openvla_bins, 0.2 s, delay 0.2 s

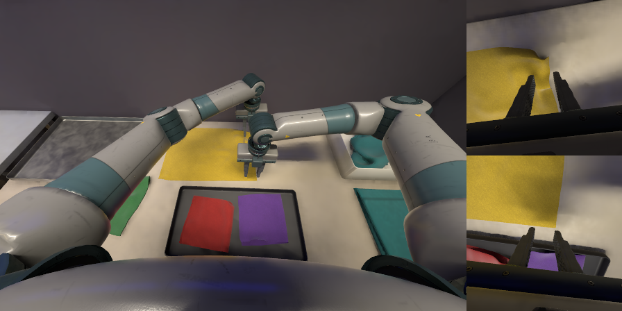R 76 72 672, -2 56 83, 100 4 -1, 38. L 82 -107 821, 4 57 82, 100 1 -6, 37. Base. Camera 664, 0 -56 -83

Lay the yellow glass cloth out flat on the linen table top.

128 128 128 128 128 128 76 128 128 128 128 128 128 75 128 128 128
